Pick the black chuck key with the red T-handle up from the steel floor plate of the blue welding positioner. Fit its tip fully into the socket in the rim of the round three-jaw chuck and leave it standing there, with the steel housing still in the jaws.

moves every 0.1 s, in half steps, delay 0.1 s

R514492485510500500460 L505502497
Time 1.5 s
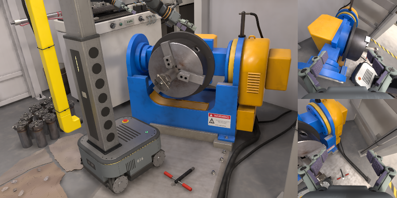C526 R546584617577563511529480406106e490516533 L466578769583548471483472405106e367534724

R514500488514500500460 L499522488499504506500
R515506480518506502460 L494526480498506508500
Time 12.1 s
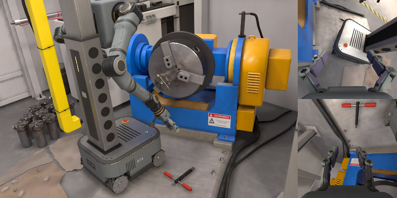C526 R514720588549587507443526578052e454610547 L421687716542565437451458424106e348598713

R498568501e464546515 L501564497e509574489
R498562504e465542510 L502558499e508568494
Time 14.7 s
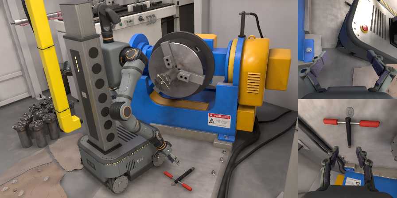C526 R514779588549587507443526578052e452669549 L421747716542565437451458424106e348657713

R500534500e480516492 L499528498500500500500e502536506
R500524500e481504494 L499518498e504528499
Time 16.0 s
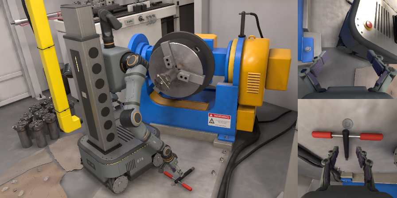C526 R518798582529594519435505576052e466681551 L421751716542565437450458424106e348660714

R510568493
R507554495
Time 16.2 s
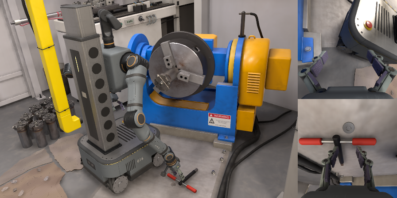C526 R519803582526594521434502575052e469685555 L421751716542565437450458424106e348660714

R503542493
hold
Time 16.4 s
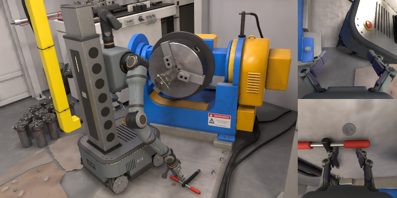C526 R519806583526594521434501575052e470687557 L421751716542565437450458424106e348660714

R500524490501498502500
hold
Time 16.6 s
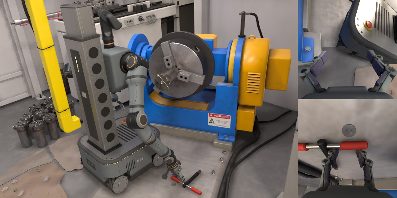C526 R519807583526594522434501575052e470687557 L421751716542565437450458424106e348660714

hold
R500498486
R497474482501496502500
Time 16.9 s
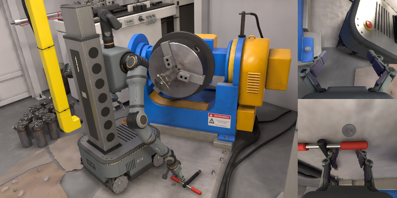C526 R519807583526594522434501575052e470687557 L421751716542565437450458424106e348660714

R502446474503494501500
R512436468503490501500
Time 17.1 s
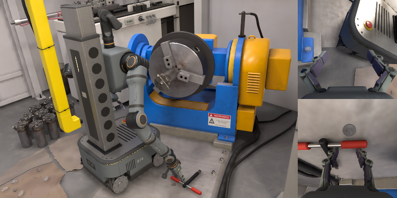C526 R519802582525594521433501575052e469682551 L421751716542565437450458424106e348660714

R533452450503486501500
R554484438500484500500
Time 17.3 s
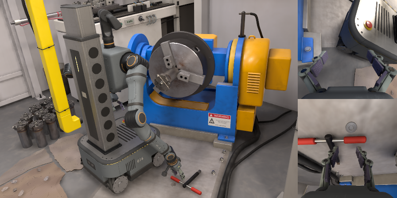C526 R520795579525594522432501573052e471676545 L421751716542565437450458424106e348660714

R561534441500486500500
R552572456500488500500
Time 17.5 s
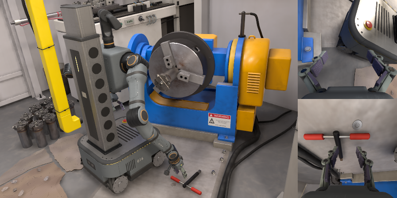C526 R525793574524594523430501571052e475675544 L421751716542565437450458424106e348660714

R536590475
R523584484500494500500
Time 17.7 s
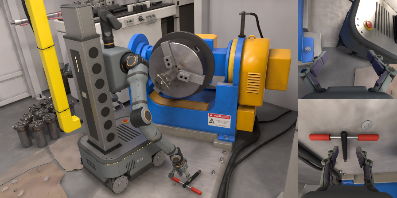C526 R528797572523594524429500570052e477679547 L421751716542565437450458424106e348660714

R514568488
R508552487
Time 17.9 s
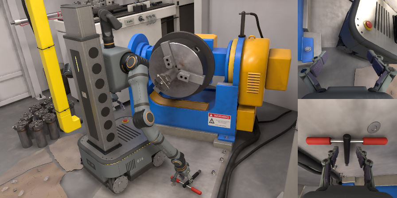C526 R530804572523594525429499571052e480686555 L421751716542565437450458424106e348660714

R505538487
hold
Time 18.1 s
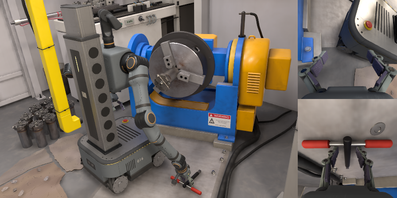C526 R531806573523594525429498571052e481687557 L421751716542565437450458424106e348660714

hold
hold
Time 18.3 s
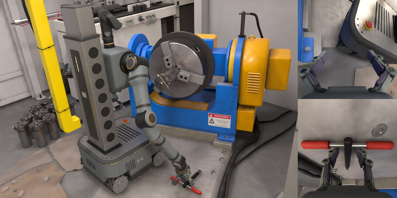C526 R531807573523594525428500569052e481688558 L421751716542565437450458424106e348660714

R501524487498500501490
R501524487498500501490
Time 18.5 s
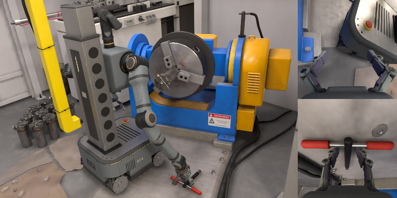C526 R531807573523594525428500569052e481688558 L421751716542565437450458424106e348660714

R503524486498500501490
R501526487501500502490
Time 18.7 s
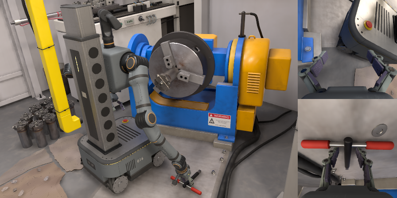C526 R531807572523594524428500569045e481687557 L421751716542565437450458424106e348660714

R501526487500500500490
R499526488500500500490
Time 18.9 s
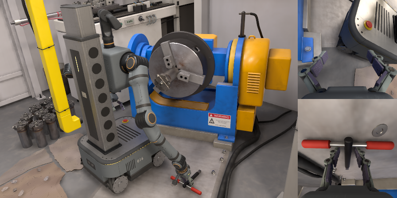C526 R531807572523594525428500569042e481687557 L421751716542565437450458424106e348660714

R498526490499500503490
R499526488499500503490
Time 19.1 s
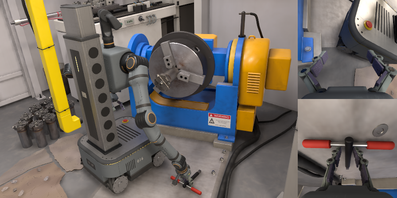C526 R531806572524594525428500569033e481687557 L421751716542565437450458424106e348660714

R501528487499498503470
hold
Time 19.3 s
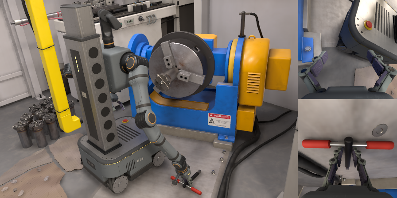C526 R531806572523594525428500569025e481687557 L421751716542565437450458424106e348660714

hold
hold
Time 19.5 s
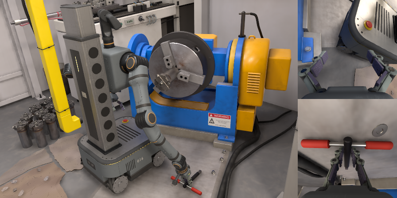C526 R531806572523594525427500569021e481687557 L421751716542565437450458424106e348660714

R501520487498500501500
R501508487
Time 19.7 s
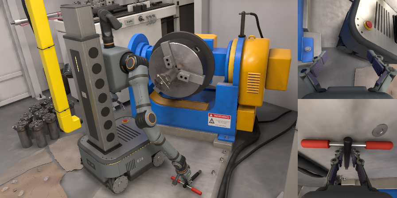C526 R531806572523594525427500569021e481687557 L421751716542565437450458424106e348660714

R503488486498498501500
R504462485499494498500
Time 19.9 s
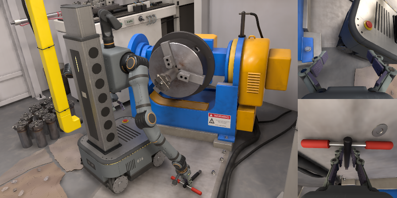C526 R531806572523594524428500570021e480686555 L421751716542565437451458424106e348660714

R509438484499492496500
R513418486501490494500
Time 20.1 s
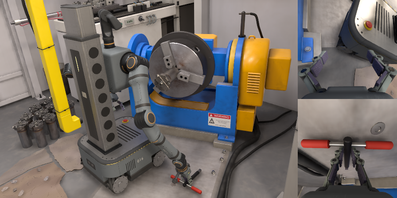C526 R531801572523594524427501568021e479681549 L421751716542565437450458424106e348660714

R527418493504484495500
R540430499504474492500
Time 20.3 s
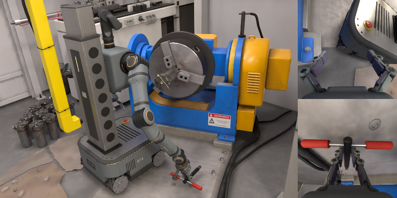C526 R532795572524594524426502567021e479677546 L421751716542565437450458424106e348660714

R549454500503468491500
R547472497499466488500
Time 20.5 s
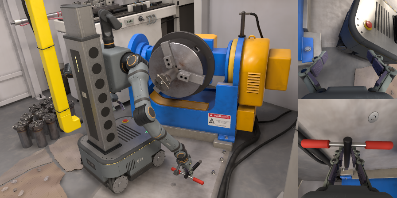C526 R535785574524593528422501563021e484668539 L421751716542565437450458424106e348660714

R536488489497472492500
R525502483495480493500
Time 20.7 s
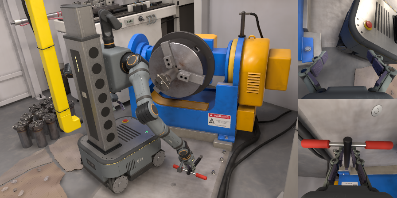C526 R538782575524592530419502559021e485667538 L421751716542565437450458424106e348660714

hold
hold
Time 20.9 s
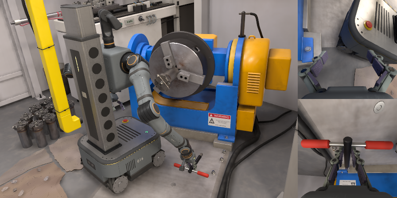C526 R539780577523592532417502556021e487666538 L421751716542565437450458424106e348660714

hold
hold
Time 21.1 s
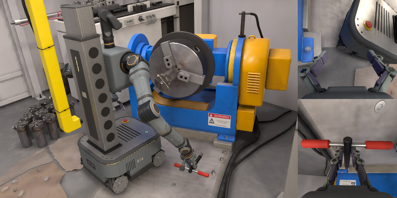C526 R540780576524592531417502556021e487666538 L421751716542565437450458424106e348660714

hold
R511512470
R514512468
R513510466
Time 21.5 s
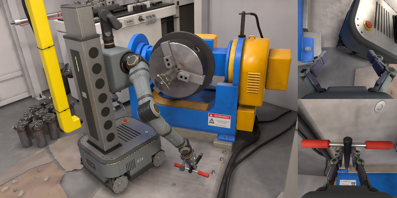C526 R540780576524592531417502556021e487666538 L421751716542565437450458424106e348660714

R513512469
hold
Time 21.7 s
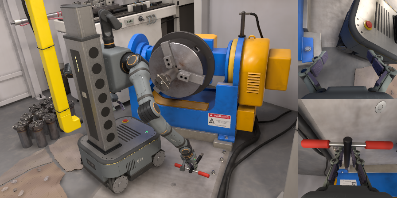C526 R540780576524592532417502556021e487666537 L421751716542565437450458424106e348660714

hold
hold
R526508492496482498500
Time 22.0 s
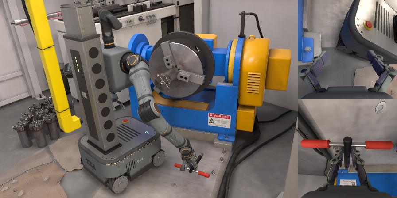C526 R540780576524592532417502556021e487666537 L421751716542565437450458424106e348660714

R542500515498474501500
R565488538499466503500
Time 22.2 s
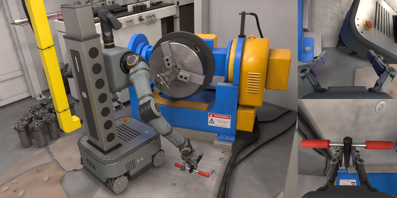C526 R542779578521592534415500553021e489666538 L421751716542565437450458424106e348660714

R577478548501462504500
R591462554501462502500
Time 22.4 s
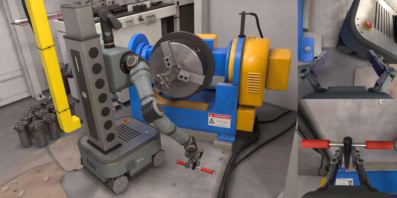C526 R546778583517592536411498546021e491667539 L421751716542565437451458424106e348660714

R598452556500460500500
R601440554499460496500
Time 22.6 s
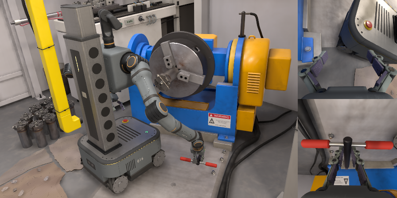C526 R555772590509592539405496531021e499669543 L421751716542565437450458424106e348660714

R603432550501464494500
R603424543502466492500
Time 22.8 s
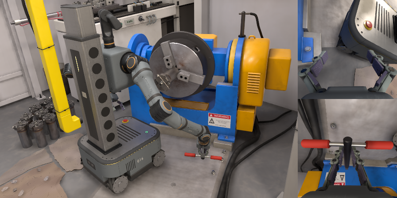C526 R563766596505591540402497519021e504669545 L421751716542565437450458424106e348660714

R602420541504468488500
R601416537503470486500
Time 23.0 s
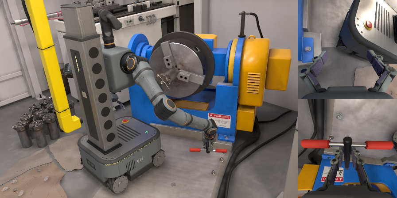C526 R569760599502591541401498510021e507669547 L421751716542565437450458424106e348660714

R598412536503470483500
R597408535504472481500
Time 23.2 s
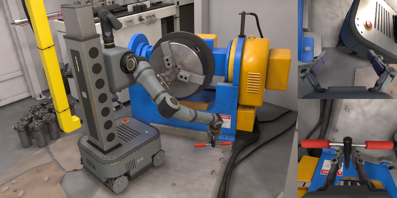C526 R578750604502590543400503498021e514667549 L421751716542565437451458424106e348660714

R593404533505472479500
R590402532507474478500
